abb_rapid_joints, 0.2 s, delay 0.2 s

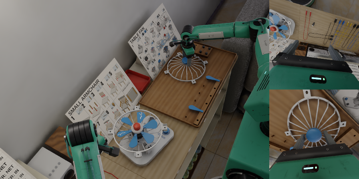R joints 82 73 -98 81 -90 75 -33, 567 -591 79, 0 0 -100, 67 -74 0, 68. L joints 106 56 -76 100 105 -115 49, 537 333 429, 0 0 -100, 0 100 0, 110. Torso joints 606. Base. Camera 140 598 1322, 37 -53 -76, -87 -47 -10
T_ROB_R: MoveAbsJ [82.4,72.5,-97.6,81.3,-90.2,75.0,-33.2], vmax, fine, tool0;
T_ROB_R: g_MoveTo 68.3;
T_ROB_L: MoveAbsJ [106.2,56.2,-75.9,100.4,105.0,-114.9,48.7], vmax, fine, tool0;
T_ROB_L: g_MoveTo 110.0;
Set_torso [606.4];
Set_base [0.0,0.0,0.0];

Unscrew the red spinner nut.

T_ROB_R: MoveAbsJ [84.8,73.5,-96.0,82.7,-90.2,78.7,-32.8], vmax, fine, tool0;
Set_base [0.0,0.1,0.0];
